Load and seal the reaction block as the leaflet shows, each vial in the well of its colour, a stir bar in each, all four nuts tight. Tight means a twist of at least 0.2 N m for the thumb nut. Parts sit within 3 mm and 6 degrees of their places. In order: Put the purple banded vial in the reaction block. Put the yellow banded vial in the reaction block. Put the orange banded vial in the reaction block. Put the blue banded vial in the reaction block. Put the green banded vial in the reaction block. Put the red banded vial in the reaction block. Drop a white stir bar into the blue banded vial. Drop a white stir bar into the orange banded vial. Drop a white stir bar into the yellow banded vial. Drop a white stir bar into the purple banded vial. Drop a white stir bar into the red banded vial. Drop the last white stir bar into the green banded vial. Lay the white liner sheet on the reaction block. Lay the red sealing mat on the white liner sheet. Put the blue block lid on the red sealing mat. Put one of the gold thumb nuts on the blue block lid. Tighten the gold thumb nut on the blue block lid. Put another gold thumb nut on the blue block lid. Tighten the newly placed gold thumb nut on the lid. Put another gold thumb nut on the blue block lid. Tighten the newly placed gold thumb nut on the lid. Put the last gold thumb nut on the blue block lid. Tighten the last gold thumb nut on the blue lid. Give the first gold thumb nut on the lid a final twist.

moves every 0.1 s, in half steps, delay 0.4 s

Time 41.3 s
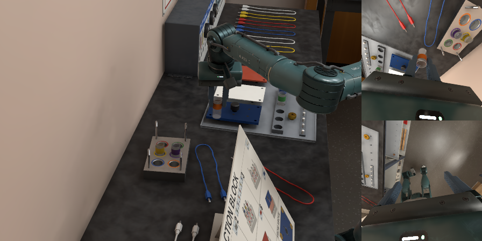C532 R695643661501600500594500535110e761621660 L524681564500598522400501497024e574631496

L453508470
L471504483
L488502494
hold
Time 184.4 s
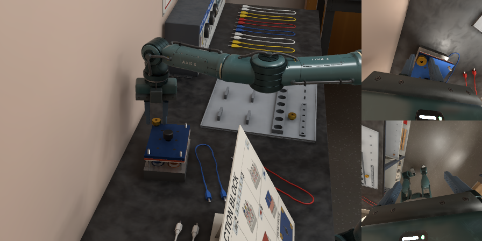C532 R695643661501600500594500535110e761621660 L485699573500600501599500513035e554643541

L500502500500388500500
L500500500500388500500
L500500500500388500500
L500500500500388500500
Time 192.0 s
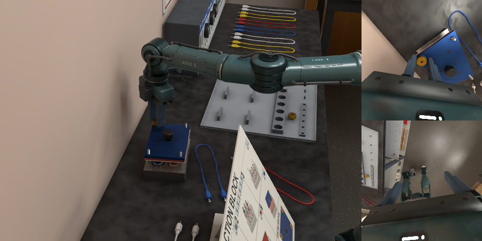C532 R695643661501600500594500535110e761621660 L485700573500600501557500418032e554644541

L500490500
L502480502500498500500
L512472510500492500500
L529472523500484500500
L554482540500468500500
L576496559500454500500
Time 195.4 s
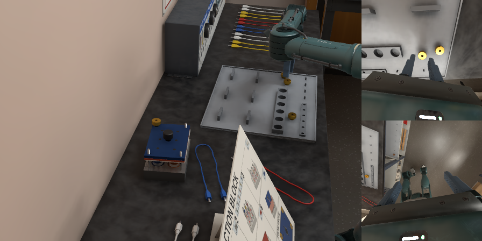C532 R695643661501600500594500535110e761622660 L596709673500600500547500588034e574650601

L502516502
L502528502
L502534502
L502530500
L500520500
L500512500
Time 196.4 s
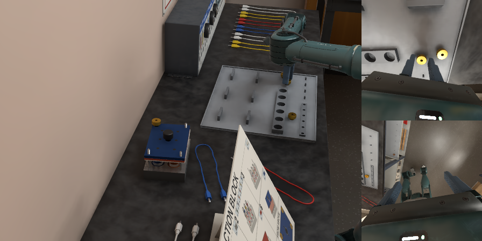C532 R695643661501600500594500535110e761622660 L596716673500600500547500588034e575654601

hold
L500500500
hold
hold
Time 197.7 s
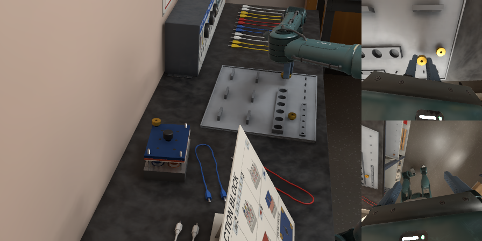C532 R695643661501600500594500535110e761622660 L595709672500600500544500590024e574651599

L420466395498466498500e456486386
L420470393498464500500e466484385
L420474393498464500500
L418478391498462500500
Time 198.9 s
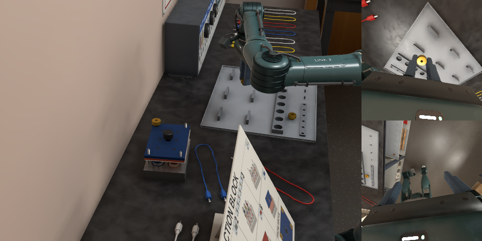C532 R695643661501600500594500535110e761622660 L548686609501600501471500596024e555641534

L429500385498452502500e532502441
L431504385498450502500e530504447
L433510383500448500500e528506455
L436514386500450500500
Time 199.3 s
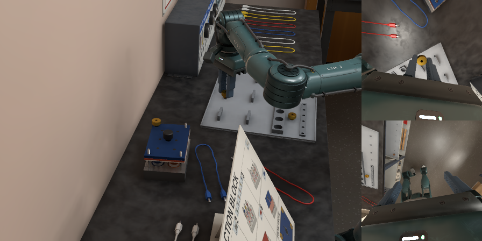C532 R695643661501600500594500535110e761622660 L532684584501600501441500580024e561640515

L440516392498452500500
L451514412498458502500
L459514430498466502500
L472510451500476502500
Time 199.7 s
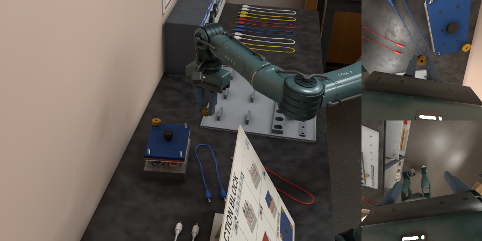C532 R695642661500600500594500535110e761621660 L517685559501600501415500553024e567640504

L483506471500486500500
L487504478500490500500
L489504482500490500500
L489504482500492500500
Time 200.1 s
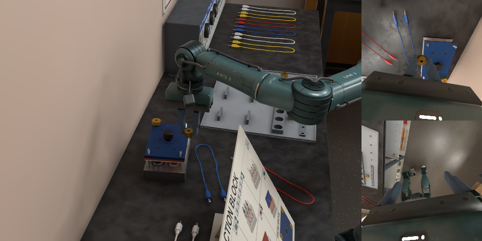C532 R695643661501600500594500535110e761622660 L506688540501600501403501523024e570640500

L491504484498494502500
L496502492498496502500
L500500498500498500500
hold
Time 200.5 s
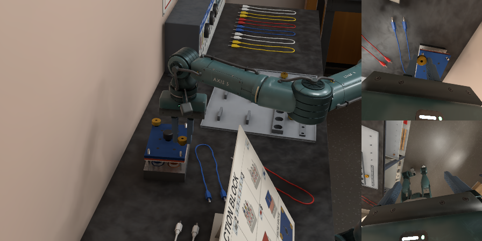C532 R695643661501600500594500535110e761622660 L503690534501600501401501514024e570640500

hold
hold
hold
hold
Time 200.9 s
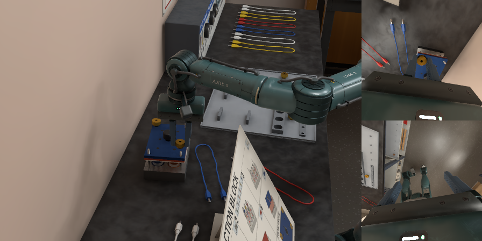C532 R695643661501600500594500535110e761622660 L502690532500600501401500510024e570640500

L500506508
L501514514
L503520516
L503520516
L502518512
L502516504
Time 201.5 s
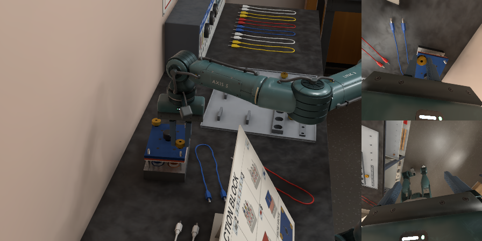C532 R695643661501600500594500535110e761622660 L502691533500600501401500510024e570640500

L500516500
L500514498
L500514500
L500512500
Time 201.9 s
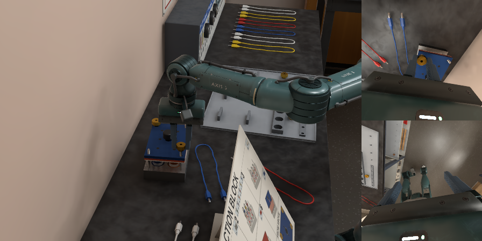C532 R695643661501600500594500535110e761622660 L502695536500600501401500510024e569640501

L500508500
hold
hold
L500502500500544500505
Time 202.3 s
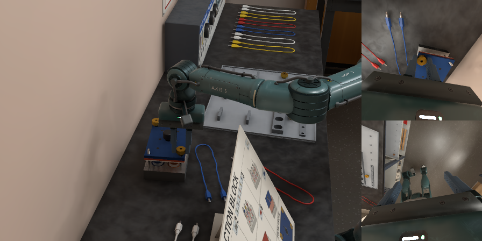C532 R695643661501600500594500535110e761622660 L502699536500600501401500510024e569640501

L500502500500586500500e500504498
L500502500500604500500
L500502500500606500500
L500502500500606500500
L500502500500606500500e500504498
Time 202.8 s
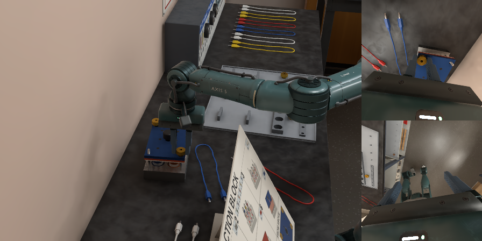C532 R695643661501600500594500535110e761622660 L502699536500600501402500522024e569640501

L500502502500606500500
L500502502498606500500
L500502500498606500500
L500502500500606500500e500504498
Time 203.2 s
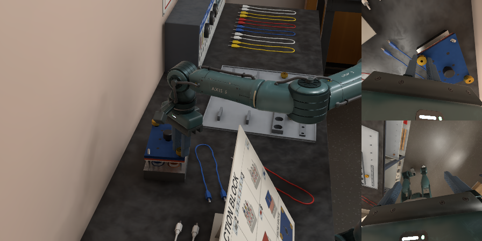C532 R695643661501600500594500535110e761622660 L502699536500600501446499584024e569640501

L500502500500604500500
L500502500500604500500
L500502500498604500500
L500502500498604500500
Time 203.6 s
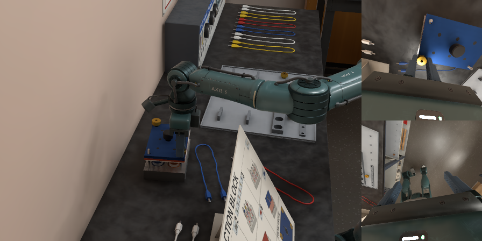C532 R695643661501600500594500535110e761622660 L502699536500600501522499598024e569640501

L500502500500606500500e498506500
L500502500500606500500
L500500500500606500500
L500502500498604500500
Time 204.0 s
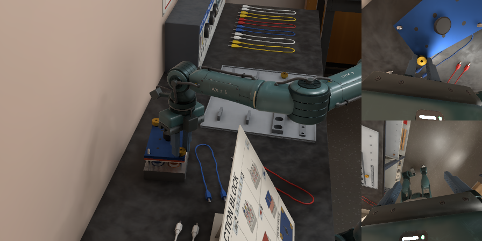C532 R695643661501600500594500535110e761622660 L502699536500600501584499555024e569640501

L500500500498604500500
Re500500502 L500500500500606500500e500506500
L500500500500604500500
L500500500500604500500
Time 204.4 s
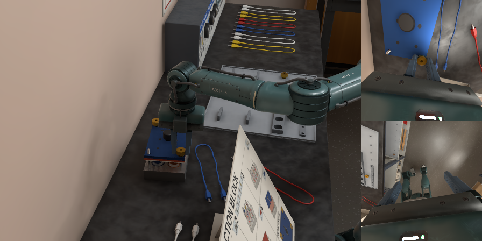C532 R695643661501600500594500535110e761622660 L502699536500600501598500479024e569641501

L500502500500604500500
L500502500500590500500
L500502500500516500500
L500502500500436500514e500504498
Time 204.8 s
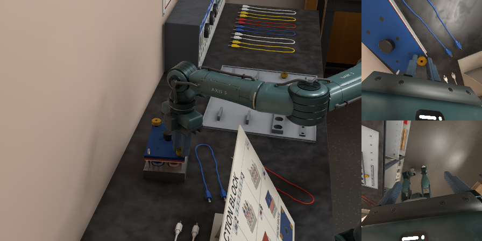C532 R695642661501600500594500535110e760622661 L502699536500600501554501416024e569641501

Re500496498 L500502500500396500511
L500500500500388500500
L500498500500388500500
L500500500500388500500e500502498
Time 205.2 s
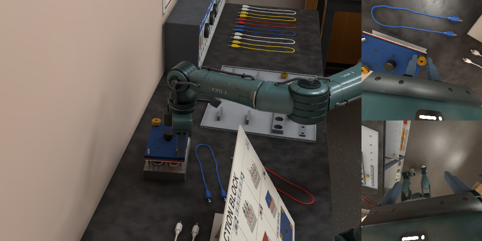C532 R695643661501600500594500535110e761622661 L502699536500600501507501400024e569640501

L500500500500388500500
L500500500500390500500
L500500500500388500500
L500500500500388500500e500502498
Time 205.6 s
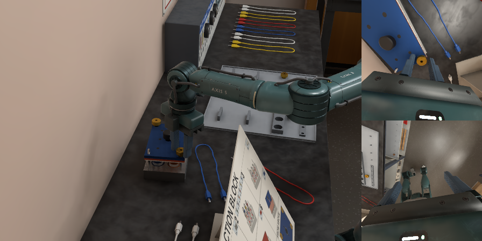C532 R695643661501600500594500535110e761621660 L503699536500600501576500435035e569640501

L500500500502388500500
L500500500502388500500
L500500500500388500500
L500500500500390500500e498502500
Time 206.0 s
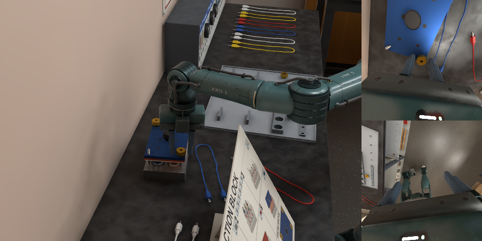C532 R695643661501600500594500535110e761622660 L503699536500600501599500514035e569640501

L500500502500390500500
L500500500500388500500
L500500500500388500500
L500500500502388500500e498504498
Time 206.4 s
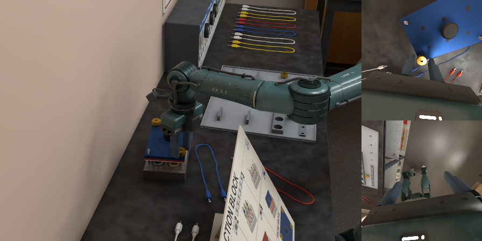C532 R695643661501600500594500535110e761621660 L503699536500600501556499583035e569640501

L500500500502388500500
L500500500500388500500
L500500500500388500500
L500500500500390500500e498502500
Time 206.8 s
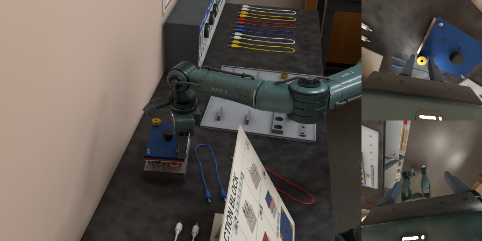C532 R695643661501600500594500535110e761622660 L503699536500600500477500597035e569640501

L500500500500390500500
L500500500500396500500
L500500500500434500500
hold
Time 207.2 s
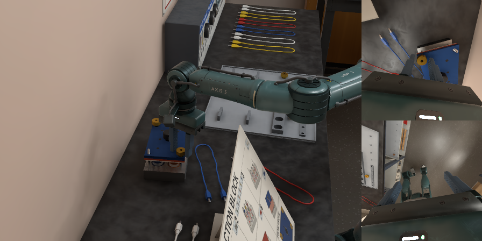C532 R695643661501600500594500535110e761621660 L502699536500600501412500547035e569640501

hold
hold
L500500500500544500484
L500500500500588500500e500506498
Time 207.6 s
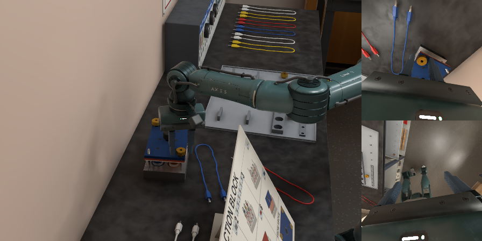C532 R695643661501600500594500535110e761621660 L503699536501600501402501480035e569640501

L500500500500602500500
L500500500500604500500
L500500500500606500500
L500500500500606500500
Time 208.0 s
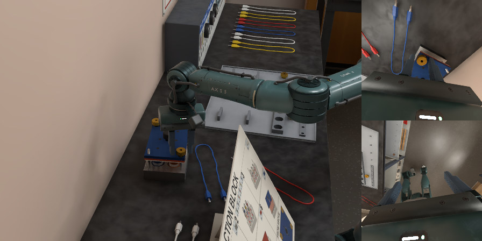C532 R695643661501600500594500535110e761621660 L502699536501600501400501491032e569640501

L500500500500606500500e500504498
L500500500500604500500
L500500500500604500500
L500500500500604500500
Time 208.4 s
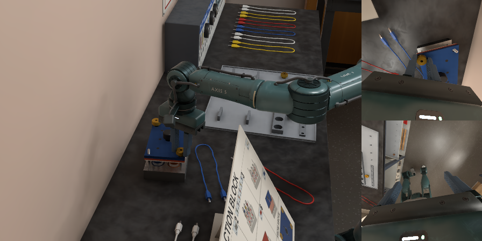C532 R695643661501600500594500535110e761622660 L502699536500600501423500563025e569640501

L500500500500606500500
L500500500500606500500e500504498
L500500500500606500500
L500500500500604500500
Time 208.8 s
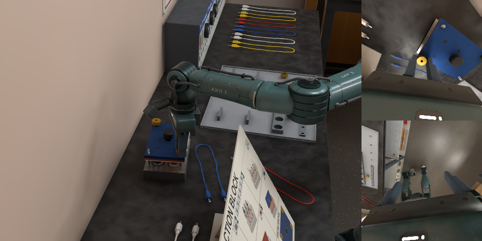C532 R695643661501600500594500535110e761622660 L502699536500600501490499600025e569640501

L500500500500604500500
L500500500500604500500e500504498
L500500500500604500500
L500500500500606500500
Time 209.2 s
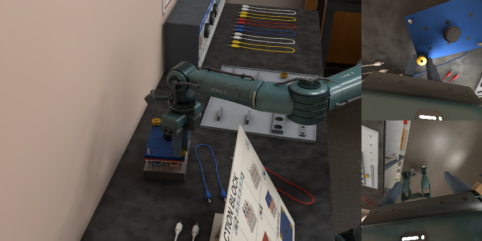C532 R695643661501600500594500535110e761622660 L502699536500600501564499577025e569641501

L500500500500606500500
L500500500500604500500
L500500500500604500500e500504498
L500500500500604502500
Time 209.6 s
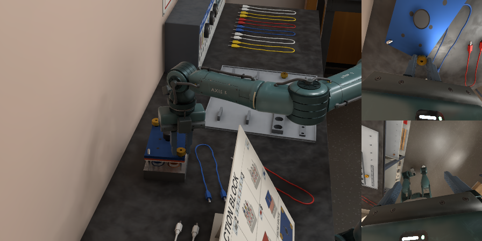C532 R695643661501600500594500535110e761622660 L502699536501600501599499510025e569641501

L500500500500604502500
L500500500500606500500
L500500500500604500500e498504500
L500500500500590500500
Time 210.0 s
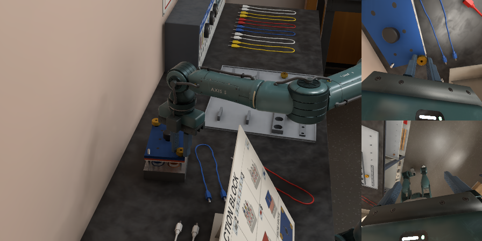C532 R695643661501600500594500535110e761622660 L502699536501600501577500436025e569641501

L500500500500516500500
L500500500500436500515
L500500500500396500510
L500500502500388500500e500504498
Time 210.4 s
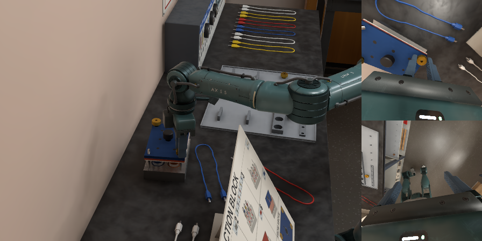C532 R695643661501600500594500535110e761622660 L502699536501600501510501401025e569641501

L500500500500386500500
L500500500500388500500
L500500500500388500500
L500500500500388500500
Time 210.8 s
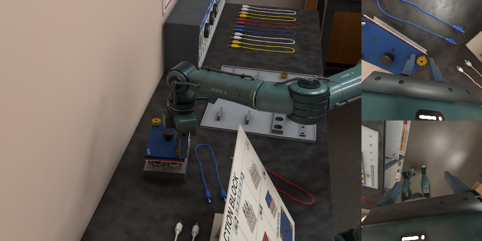C532 R695643661501600500594500535110e761622660 L502699536500600501535501406035e569640501

L500500500500388500500e498504498
L500500500500388500500
L500500500500388500500
L500502500500388500500
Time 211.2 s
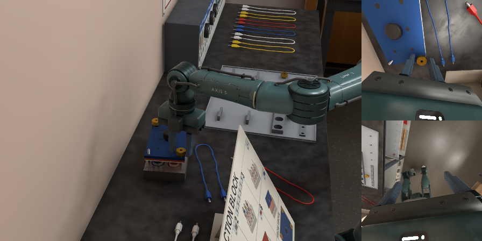C532 R695643661501600500594500535110e761622660 L502699536500600501593500464035e569641501

L500500500500388500500e500502498
L500500500502390500500
L500500500502388500500
L500500500500388500500
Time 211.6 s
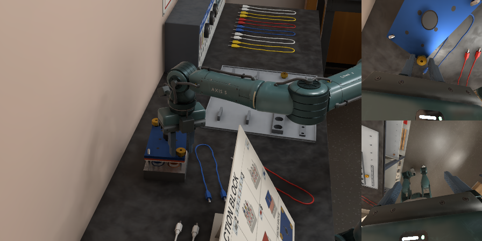C532 R695643661501600500594500535110e761622660 L502699536500600501589499545035e569641501

L500500500500390500500e500502498
L500500502500390500500
L500500500500388500500
L500500500500386500500
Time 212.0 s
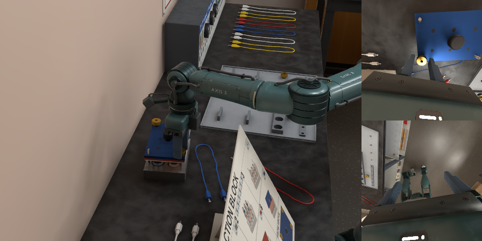C532 R695643661501600500594500535110e761622660 L502699536500600501526499597035e569640501

L500500500500388500500e498502500
L500500500500388500500
L500500500502388500500
L500500500500396500500
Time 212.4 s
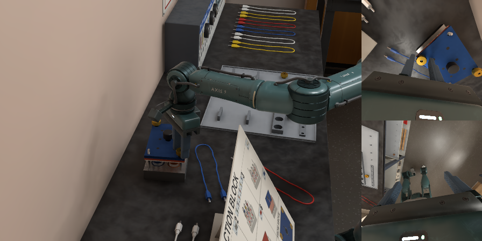C532 R695643661501600500594500535110e761621660 L502699536500600501446500584035e569640501

L500500500500436500500
L500500500500476502500
hold
L500500500500500500500
